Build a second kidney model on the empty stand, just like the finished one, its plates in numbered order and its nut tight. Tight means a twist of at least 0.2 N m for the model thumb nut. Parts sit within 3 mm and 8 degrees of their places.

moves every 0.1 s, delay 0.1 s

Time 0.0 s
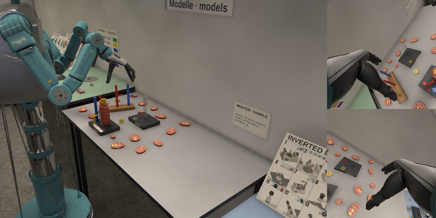C524 R446605572500600500594500533096t515488623i521606624m504606625e389607526 L414603639500600500406500467096t515512623i521394624m504394625e347608653

hold
R499504500500499500500t500503501i500498501m500499500
R498511499500498500500t500507502i500496501m500497500
R496520499500497500500t500504501m500495500
R494527499500496500500t500511503i500493502m500495501
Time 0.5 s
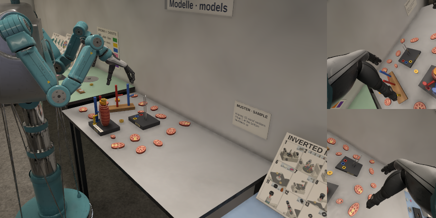C524 R446609572500600500594500535094t515493625i521602625m504603625e386609524 L414603639500600500406500467096t515512623i521394624m504394625e347608653

R492534499500495500500t500501500i500497500m500498500
R490539499500494500500t500501500i500498500
R489542500500494500500t500508501i500495501m500497500
R489543500500494500500t500499500i500500499m500498500
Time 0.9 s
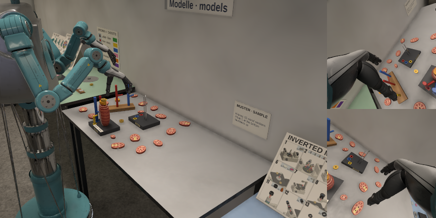C524 R442625572500600500590500543086t515498625i521597626m504600625e375612517 L414603639500600500406500467096t515512623i521394624m504394625e347608653

R490542499500494500500t500503499i500495499m500493500
R490541499501493500500t500505499i500492499m500489500
R490537500501494500500t500506499i500491500m500488500
R491532500500495499500t500507499i500495500m500495500
